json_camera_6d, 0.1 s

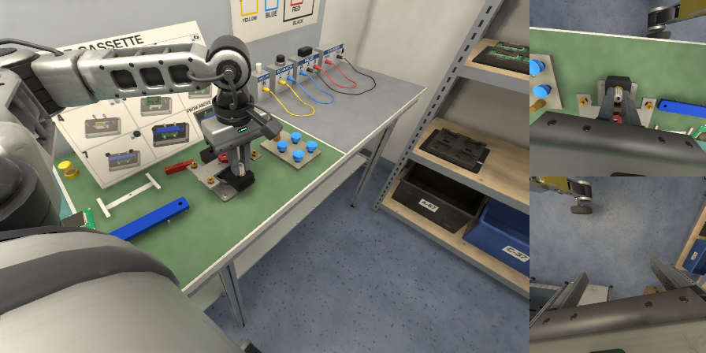R 482 188 122, 0 69 72, 39 -66 64, 110. L -52 -21 488, 0 69 72, -81 42 -40, 14. Base. Head 36 46. Camera 425, 0 -70 -72
{"right": {"position": [0.482, 0.188, 0.122], "rotation": [-0.922, -0.281, 0.267, 0.387, -0.663, 0.640], "gripper": 0.110}, "left": {"position": [-0.052, -0.021, 0.488], "rotation": [0.582, 0.587, -0.562, -0.813, 0.420, -0.403], "gripper": 0.014}, "base": [0.000, 0.000, 0.000], "head": [0.635, 0.800]}

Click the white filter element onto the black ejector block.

{"right": {"position": [0.482, 0.188, 0.122], "rotation": [-0.922, -0.281, 0.267, 0.387, -0.663, 0.641], "gripper": 0.110}, "left": {"position": [-0.052, -0.019, 0.491], "rotation": [0.582, 0.586, -0.564, -0.813, 0.418, -0.405], "gripper": 0.000}, "base": [0.000, 0.000, 0.000], "head": [0.633, 0.800]}
